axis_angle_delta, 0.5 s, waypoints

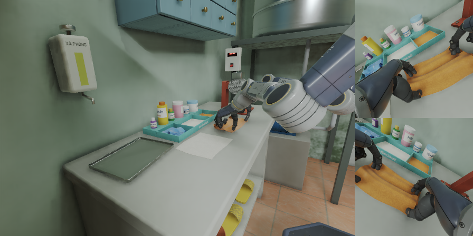R 522 -206 16, 5 21 -98, 100 1 5, 48, tips 15 16 124, 24 78 125, 7 79 125, -10 40 66, -21 39 59. L 534 -43 16, 3 -21 -98, -100 6 -4, 47, tips 16 -16 124, 24 -78 125, 6 -78 125, -10 -40 66, -21 -39 59. Base. Camera 250 731 312, 58 -76 -29, -81 -59 -5

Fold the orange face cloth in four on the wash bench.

right position: 0.9 0.1 -0.5; rotation: 0.45 -0.47 -0.76 0.7; gripper: 1.4; thumb: 0.0 1.2 0.0; index: 0.0 -1.1 0.0; middle: 0.0 -1.0 0.0; ring: 0.0 0.0 0.0; little: 0.0 0.0 0.0
left position: 0.5 0.0 -0.4; rotation: 0.93 0.18 0.31 0.2; gripper: 3.5; thumb: -0.1 -0.5 0.0; index: 0.0 0.8 0.0; middle: 0.0 0.8 0.0; ring: 0.0 0.0 0.0; little: 0.0 0.0 0.0
base: 0.0 0.0 0.0
